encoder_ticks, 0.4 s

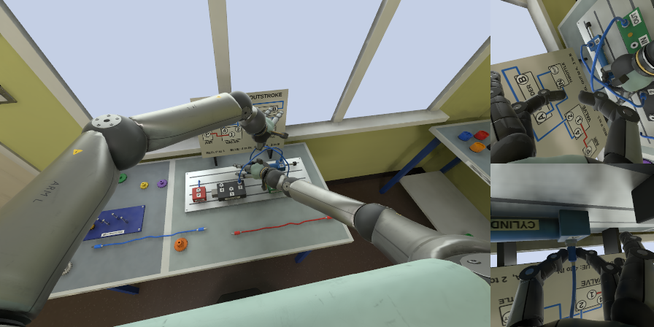R joints 31 27 -62 65 4 -16 -36, 715 -149 76, 80 26 -54, -30 95 3, 8, tips 0 -14 144, 23 79 145, 0 12 147, -23 78 145. L joints 83 -6 -98 60 -45 -19 111, 682 -204 292, 49 -38 -79, -62 49 -62, 17, tips 0 18 129, 23 -102 129, 0 -17 130, -23 -102 129. Torso joints 925. Base. Camera 132 -15 845, 61 -11 -79, -18 -98 0
2398,2355,1346,2785,2093,1867,1633,8,0,-14,144,23,79,145,0,12,147,-23,78,145,2987,1982,932,2731,1539,1827,3310,17,0,18,129,23,-102,129,0,-17,130,-23,-102,129,925,0,0,2048

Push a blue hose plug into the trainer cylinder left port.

2398,2355,1345,2784,2093,1867,1633,11,0,-16,143,23,78,145,0,12,147,-23,78,145,2987,1981,931,2728,1540,1828,3309,17,0,18,129,23,-102,129,0,-17,130,-23,-103,129,925,0,0,2048
